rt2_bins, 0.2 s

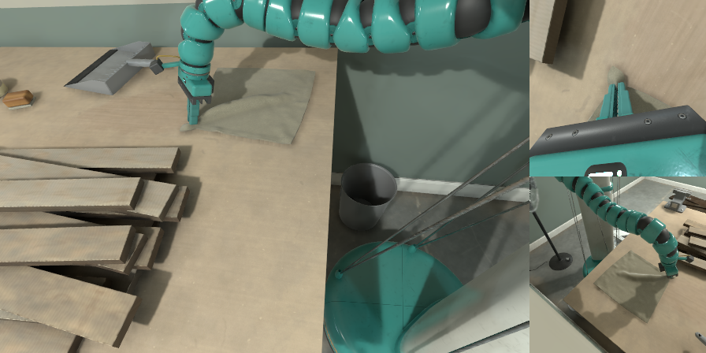R 625 332 845, 3 34 -94, 100 -9 0, 4. Camera 15 465 1318, 55 -29 -79, -56 -82 -9

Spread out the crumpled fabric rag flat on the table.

0 125 134 124 127 128 132 153
